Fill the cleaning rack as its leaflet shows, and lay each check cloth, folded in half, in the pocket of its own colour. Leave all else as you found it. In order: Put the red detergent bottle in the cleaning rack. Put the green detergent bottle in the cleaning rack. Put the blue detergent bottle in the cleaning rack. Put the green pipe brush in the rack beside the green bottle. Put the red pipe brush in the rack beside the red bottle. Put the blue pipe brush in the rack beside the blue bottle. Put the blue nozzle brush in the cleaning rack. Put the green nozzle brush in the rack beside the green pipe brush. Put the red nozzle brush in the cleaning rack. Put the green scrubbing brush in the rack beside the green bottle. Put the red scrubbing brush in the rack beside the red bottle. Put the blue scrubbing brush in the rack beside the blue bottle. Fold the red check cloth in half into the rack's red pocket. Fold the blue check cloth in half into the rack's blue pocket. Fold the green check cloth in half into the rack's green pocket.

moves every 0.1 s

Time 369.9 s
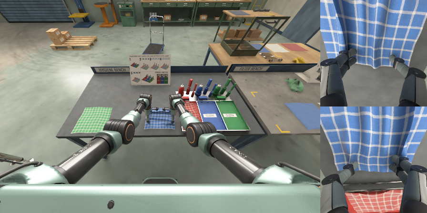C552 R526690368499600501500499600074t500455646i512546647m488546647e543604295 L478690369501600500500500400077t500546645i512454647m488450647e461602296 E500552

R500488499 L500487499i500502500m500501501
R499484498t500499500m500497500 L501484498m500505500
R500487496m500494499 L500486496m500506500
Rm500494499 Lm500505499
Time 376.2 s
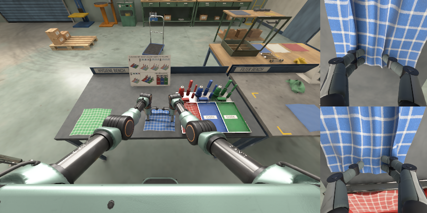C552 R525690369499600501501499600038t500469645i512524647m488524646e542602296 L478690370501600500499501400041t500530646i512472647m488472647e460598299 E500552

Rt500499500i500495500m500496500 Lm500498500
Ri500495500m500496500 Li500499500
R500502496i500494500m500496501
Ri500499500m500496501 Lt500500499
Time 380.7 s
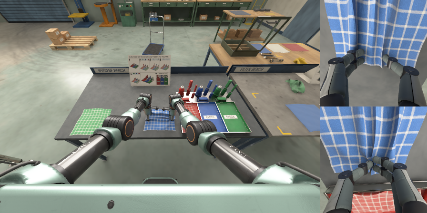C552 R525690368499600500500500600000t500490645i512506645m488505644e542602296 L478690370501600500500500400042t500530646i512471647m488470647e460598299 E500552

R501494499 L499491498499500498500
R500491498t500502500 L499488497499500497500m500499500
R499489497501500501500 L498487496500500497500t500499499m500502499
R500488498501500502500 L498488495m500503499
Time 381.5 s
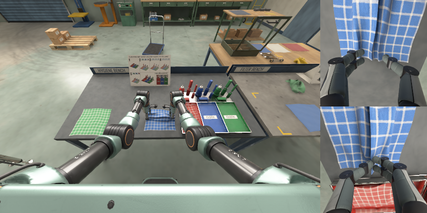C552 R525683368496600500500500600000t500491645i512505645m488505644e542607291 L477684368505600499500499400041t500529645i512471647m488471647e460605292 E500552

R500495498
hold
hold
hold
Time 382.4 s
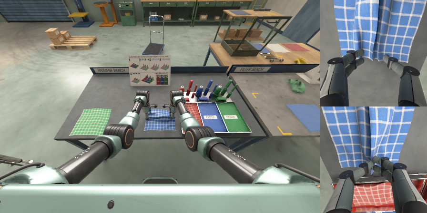C552 R525682368496600500501500600000t500491645i512505645m488505644e542607291 L478683369506600499500499400043t500530645i512470647m488470647e460605292 E500552

R500491498 L501495498500500498500
R500490498500500501500 L501494498500500497500i500496500
R500488499 L501494497500500497500
R500488498500500501500 L501494497500500497500
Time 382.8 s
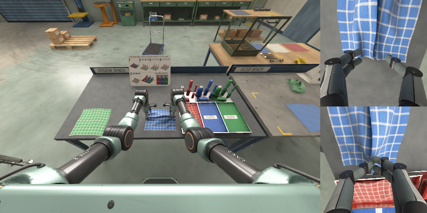C552 R525677368495600500501500600000t500491645i512505645m488505644e542608290 L478681368510599499500499400056t500537645i512464647m488464646e459607291 E500552

R499488498500500501500 L502495498500500496500
R499488499500500501500 L502494498500500496500
R500488499500500501500 L501494498500500497500
R500489498500500501500 L501494498501500497500
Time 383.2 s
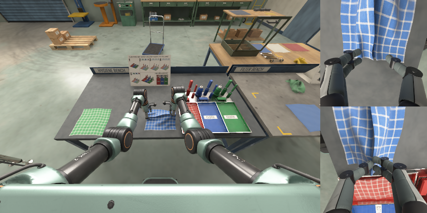C552 R525673368494600500501500600000t500492645i512505645m488505644e541609289 L479679368515599499499499400056t500537645i512464647m488464646e458608290 E500552

R500492498 L501495498
R500494499 L501497498500500498500
R500496499 L501498498
hold
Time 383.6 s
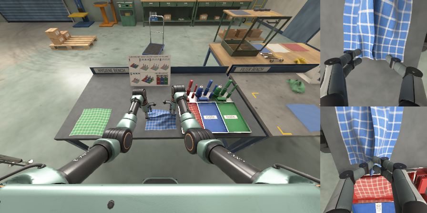C552 R524671368493600500501500600000t500492645i512505645m488505644e541609289 L479678368518598499499500400056t500537645i512464647m488464646e458609290 E500552

hold
R500498499
hold
hold
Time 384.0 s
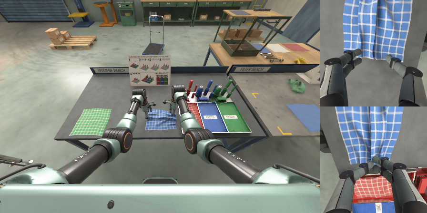C552 R524671368493600500501500600000t500492645i512505645m488504644e541609289 L479678368518598499499500400056t500537645i512464647m488464646e458609290 E500552

hold
hold
R500504498t500493501i500510502m500510503
R500510496500501499500t500484501i500518502m500519503
R500516495500502497500t500480500i500522501m500522502
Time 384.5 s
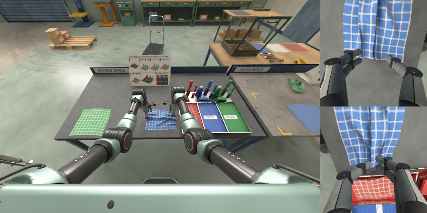C552 R524674367494600500502500600017t500482646i512516646m488516647e541609289 L480678368518598499499499400056t500537645i512464647m488464646e458609290 E500552

R499519495500502497500
R499520495500501497500
R499520496500501497500i500503500
R499521497
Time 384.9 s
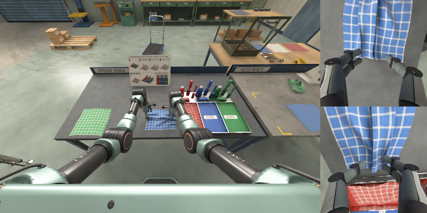C552 R524683366499600500504500600040t500471645i512528646m488528647e541608289 L480678368518598499499500400056t500537645i512464647m488464646e458609290 E500552

R500520498
R501515498
R501509498
R500504498
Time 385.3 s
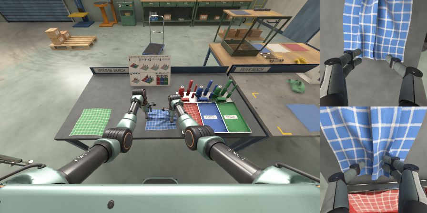C552 R524690366499600500504500600040t500471645i512528646m488528647e541606292 L479678368518598499499500400056t500537645i512464647m488464646e458609290 E500552

R500500499
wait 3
R500500498m500501500
R500501498
hold
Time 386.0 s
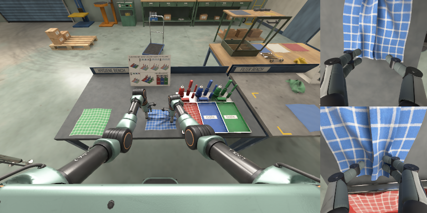C552 R524690366499600500504500600040t500471645i512528646m488527646e541605292 L479678368518598499499500400056t500537645i512464647m488464646e458609290 E500552

hold
hold
Rt500501500
Rm500502501
Ri500501501
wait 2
Rt500509502i500494502m500494502
Rt500512501i500490500m500490500
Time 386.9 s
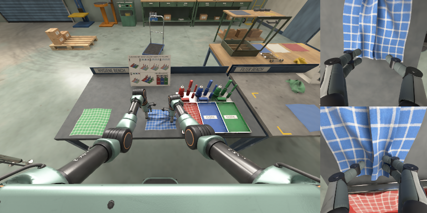C552 R524690367499600500504500600037t500472646i512527647m488526647e541605293 L479678368518598499499500400056t500537645i512464647m488464646e458609290 E500552

Rt500513499i500489499m500490499
Rt500516497i500487497m500488497
Rt500516497i500488498m500489498
Rt500515497i500489498m500490498
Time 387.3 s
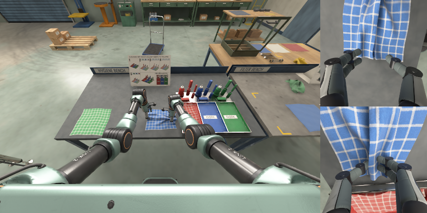C552 R524690366499600499504501600012t500485646i512513646m488513645e542605293 L480678368518598499499500400056t500537645i512464647m488464646e458609291 E500552

R501501500t500512497i500490497m500490498
Rm500492498
hold
hold
hold
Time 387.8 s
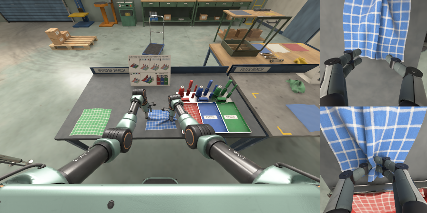C552 R524690366499600500504500600000t500492644i512508645m488509645e542605293 L479678368518598499499500400056t500537645i512464647m488464646e458609290 E500552

R501495498
R501490498500500501500
R500483499501500502500
R500478500501499503500
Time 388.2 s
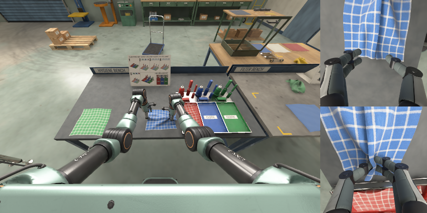C552 R524687366498600500504500600000t500492645i512508645m488508645e541608290 L479678368518598499499499400056t500537645i512464647m488464646e458609290 E500552

R499477500500499503500
R499478501500499503500
R498478502500499504500
R498478502500499505500
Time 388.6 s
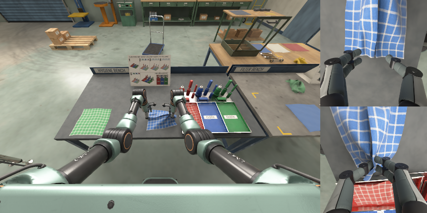C552 R523677367492600501502499600000t500492645i512508645m488508645e542609289 L480678368518598499499499400056t500537645i512464647m488464646e458609290 E500552

R498477502500500505500
R498478502500500505500
R498483501500499504500
R499489500
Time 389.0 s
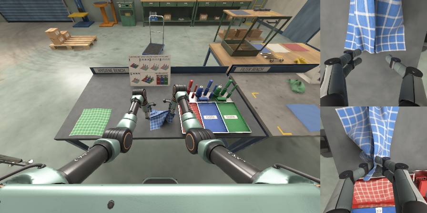C552 R522669369485599501501500600000t500492645i512508645m488508645e542609289 L479678368518598499499500400056t500537645i512464647m488464646e458609290 E500552

R500494500500500501500
hold
hold
R500499498
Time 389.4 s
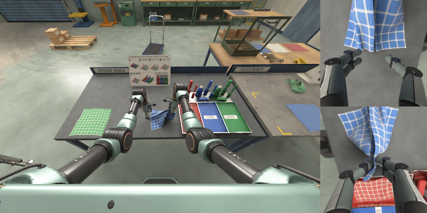C552 R522668369485599501501500600000t500492645i512508645m488508645e543609289 L479678368518598499499499400056t500537645i512464647m488464646e458609290 E500552

hold
hold
hold
hold
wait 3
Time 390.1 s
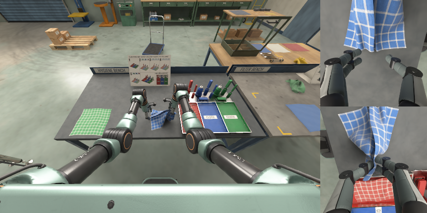C552 R522668369485599501501500600000t500492645i512508645m488508645e543609289 L479678368518598499499500400056t500537645i512464647m488464646e458609290 E500552

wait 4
L502499499500500499500t500496500i500504500m500504500
L506498499500500497500t500494500
L509497499500499495500t500497500i500503500m500503500
L512497498500499494500t500494499i500505499m500505499
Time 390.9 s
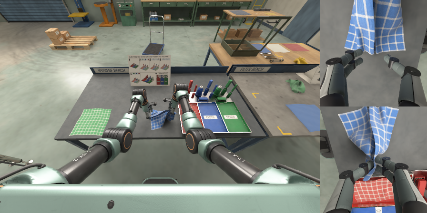C552 R522668369485599501501500600000t500492645i512508645m488508645e543609289 L482678368522598499500499400048t500533645i512467647m488467647e458609290 E500552

L513500498500499494500t500501500i500501500m500501500
L513503499500499494500t500501500
L511508499
L509513499500500498500i500499500
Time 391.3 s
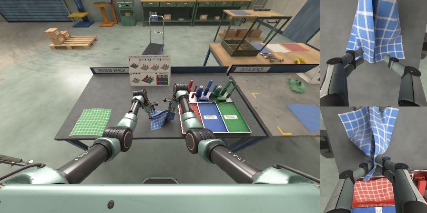C552 R522668369485599501501500600000t500492645i512508645m488508645e543609289 L487679368528596499501499400047t500532645i512469647m488469646e458608291 E500552

L509515499
L507514498
L506511498
L504507498
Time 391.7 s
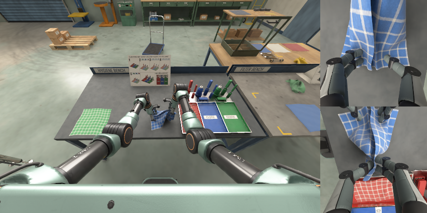C552 R522668369485599501501500600000t500492645i512508645m488508645e543609289 L490687368529596499501499400047t500533645i512468647m488469646e459604294 E500552

L502502498
hold
hold
hold
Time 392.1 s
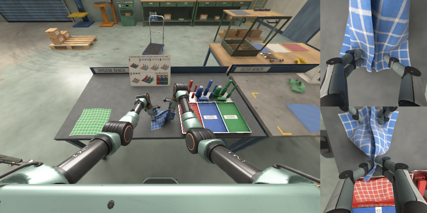C552 R522668369485599501501500600000t500492645i512508645m488508645e543609289 L491688368530596499501499400047t500533645i512468647m488469646e459603295 E500552

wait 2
Lt500498500i500502500m500504500
Lt500491502i500506502m500506502
Lt500489501i500510500m500510500
Lt500488500i500511499m500511499
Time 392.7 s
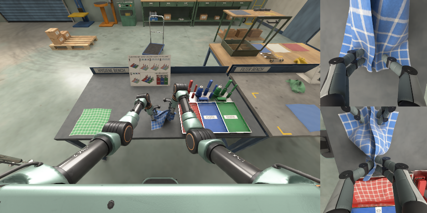C552 R522668369485599501501500600000t500492645i512508645m488508645e543609289 L491688368530596499501499400035t500526646i512473648m488474648e459603295 E500552

Lt500486498i500512498m500512498
Lt500486498i500511499m500511499
Lt500486497i500510498m500510498
Lt500490498i500510498m500511498
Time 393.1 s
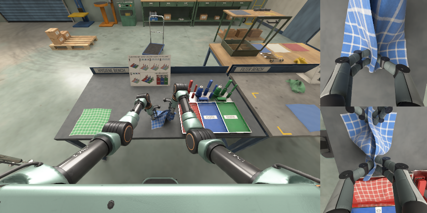C552 R522668369485599501501500600000t500492645i512508645m488508645e543609289 L491688368530596499501499400006t500509644i512486646m488487646e459603295 E500552

Li500511497m500510497
hold
hold
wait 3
R500498498 L497497498
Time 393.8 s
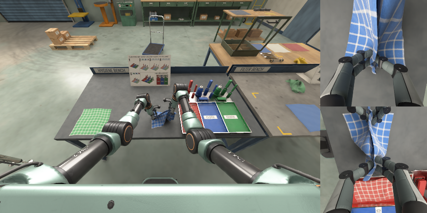C552 R522668369485599501501500600000t500492645i512508645m488508645e543609289 L491688368530596499501499400000t500507644i512491645m488492645e459603295 E500552

R499497497500500501500 L495494498499500501500
R498496496 L493490497499500502500
R497495497500500502500 L492485497499500503500
R497493498499500502500 L491484496499500503500
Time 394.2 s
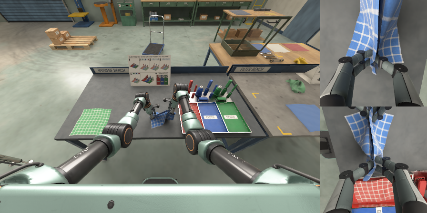C552 R521667368483599500501500600000t500492645i512508645m488508645e542610288 L488684368527596498501498400000t500507644i512491645m488493645e459605293 E500552

R497492498499500502500 L491482498499500503500
R496492498499500502500 L490482498499500504500
R496493498499500502500 L491482498500500504500
R496493498499500502500 L492482498500501504500
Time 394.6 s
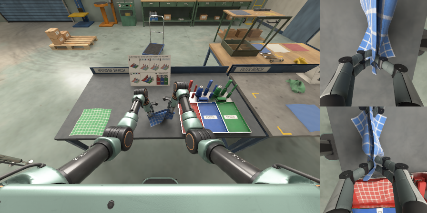C552 R520664368480598499501502600000t500492645i512508645m488508645e542609289 L484677367522597497501497400000t500507644i512492645m488493645e459608291 E500552

R496493498499500502500 L492481498499501503500
R496492498500500502500 L492480498499500503500
R496492498500500502500 L492481498499500504500
R496493497499499502500 L493482498499501504500
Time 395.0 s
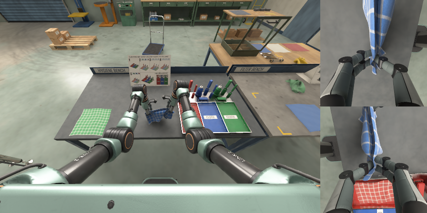C552 R518661367477597498501502600000t500492645i512508645m488508645e542609289 L481670367517598496501496400000t500507644i512492645m488493645e459608290 E500552

R497493498499499502500 L494481498499501503500
R497493498499500502500 L494480499499500503500
R497493498499500502500 L494481499499500504500
R496493498499500502500 L495482498499500504500
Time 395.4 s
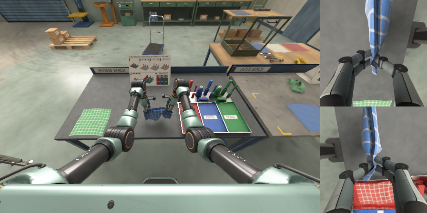C552 R516659367474597496501504600000t500491645i512508645m488508645e542608290 L478662367512599495500495400000t500507644i512492645m488493645e460607291 E500552

R497494498 L496485498
R498495498500500501500 L498490498500500502500
R499497498500500501500 L498492499
R499498498
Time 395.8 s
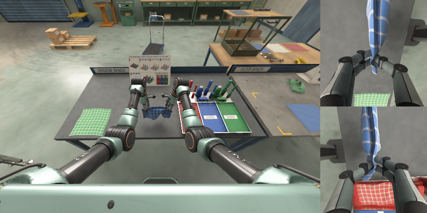C552 R515657367473596496501505600000t500491645i512508645m488508645e542608290 L477657367509599495501495400000t500507644i512492645m488493645e461607291 E500552

hold
hold
hold
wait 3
B502502495
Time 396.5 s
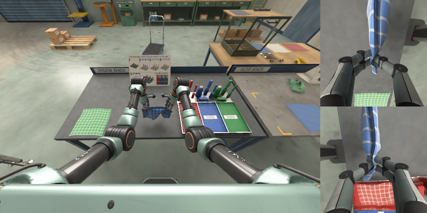C552 R515657367473596496501505600000t500491645i512508645m488508645e542608290 L477657367509599494501494400000t500507644i512492645m488493645e461607291 E500552

B505506486
B509510475
B513514466
B517517457
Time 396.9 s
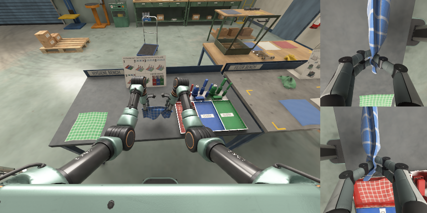C552 R515657367473596496501505600000t500491645i512508645m488508645e541608291 L476657367509599495501495400000t500507644i512492645m488493645e460606292 E500552

B519520449
B522522441
B525525434
B528527428
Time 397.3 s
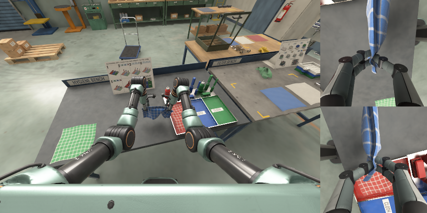C552 R515657367473596496501505600000t500491645i512508645m488508645e542608291 L477657367509599495501494400000t500507644i512492645m488493645e461606292 E500552

B530529423
B530530421
L500499499 B531531418
B532531417
